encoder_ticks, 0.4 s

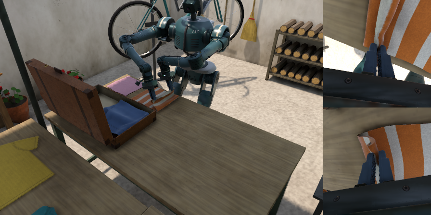R joints 82 35 -104 99 -99 49 -103, 476 -60 68, 15 37 -92, -16 -91 -39, 8. L joints 81 -6 -108 99 79 -99 97, 305 -24 67, 12 38 -92, -16 -90 -40, 4. Torso joints 376. Base. Camera 1713 790 1013, -70 -44 -56, -52 85 -2
2983,2446,862,3176,919,2607,879,8,2969,1980,824,3174,2943,922,3155,4,376,0,0,2048

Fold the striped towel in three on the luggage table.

2946,2485,856,3174,912,2556,836,7,2934,1923,797,3097,2928,923,3145,0,376,0,0,2048
